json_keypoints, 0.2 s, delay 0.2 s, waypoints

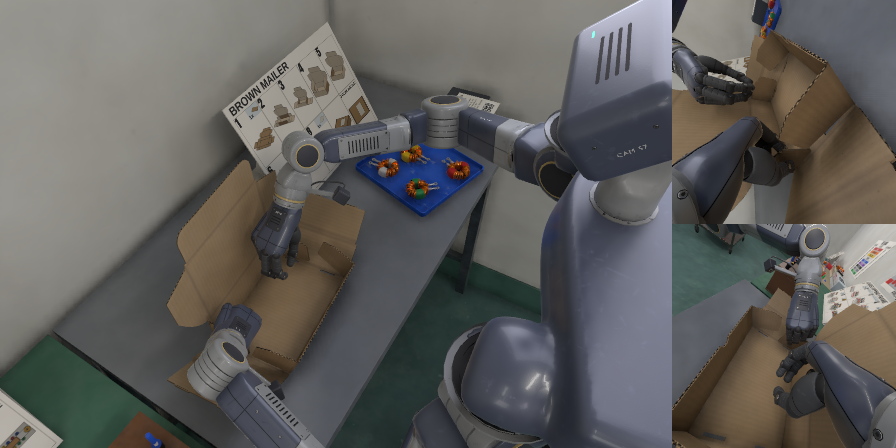R 523 9 102, 0 0 -100, 9 100 0, 14, tips 16 35 122, 23 64 124, 6 63 123, -10 41 65, -21 39 59. L 553 168 41, 52 0 -85, -5 100 -3, 0, tips 17 -40 124, 18 -52 125, 6 -45 63, -10 -43 56, -22 -42 51. Base. Camera 105 477 922, 35 -56 -75, -88 -47 -6
{"right": {"points": [522.5, 9.1, 221.5, 521.4, -7.3, 101.5, 524.3, 26.2, 101.6], "thumb": [15.9, 35.2, 121.7], "index": [23.2, 64.2, 123.7], "middle": [6.0, 63.5, 123.4], "ring": [-9.7, 40.6, 64.9], "little": [-21.3, 39.1, 58.6]}, "left": {"points": [490.4, 167.8, 143.6, 552.3, 178.1, 40.8, 553.2, 158.1, 41.3], "thumb": [16.5, -40.0, 124.0], "index": [18.3, -52.1, 124.9], "middle": [6.2, -44.8, 62.9], "ring": [-10.0, -43.1, 55.9], "little": [-21.9, -41.9, 51.1]}, "base": [0.0, 0.0, 0.000]}

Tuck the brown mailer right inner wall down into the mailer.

{"right": {"points": [516.3, -27.3, 264.0, 513.1, -42.0, 144.0, 520.2, -12.2, 144.1], "thumb": [15.9, 41.2, 120.7], "index": [23.2, 59.2, 123.7], "middle": [6.0, 59.5, 123.4], "ring": [-9.7, 40.6, 63.9], "little": [-21.3, 39.1, 57.6]}, "left": {"points": [492.0, 167.5, 141.1, 552.5, 178.6, 37.6, 553.5, 158.6, 37.9], "thumb": [21.5, -58.4, 116.9], "index": [19.3, -35.2, 117.3], "middle": [6.2, -44.3, 63.2], "ring": [-10.2, -43.3, 55.7], "little": [-21.5, -41.9, 51.1]}, "base": [0.0, -0.2, -0.001]}
